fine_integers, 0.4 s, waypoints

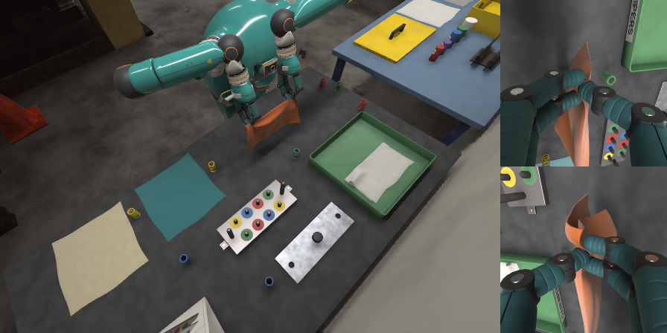R 387 -295 199, 29 0 -96, -96 1 -29, 0, tips 0 -3 141, 12 8 145, -12 7 145. L 389 -106 196, 29 0 -96, 96 -1 29, 0, tips 0 3 142, 12 -7 144, -12 -8 145. Base. Camera 802 -612 777, -42 30 -86, 64 76 -5
38718,-29523,19923,-20516,20686,-3075,0,0,-307,14068,1151,785,14454,-1152,683,14465,38875,-10616,19566,20687,20550,3100,0,0,332,14176,1151,-654,14446,-1152,-782,14493,0,0,0

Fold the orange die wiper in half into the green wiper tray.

42553,-24302,20723,-20050,20088,-4006,0,0,1476,12960,1151,-1049,13543,-1152,-997,13615,42633,-5448,20422,20086,20118,3946,59,0,-1656,12941,1152,1020,13599,-1152,1114,13557,-8,-12,0
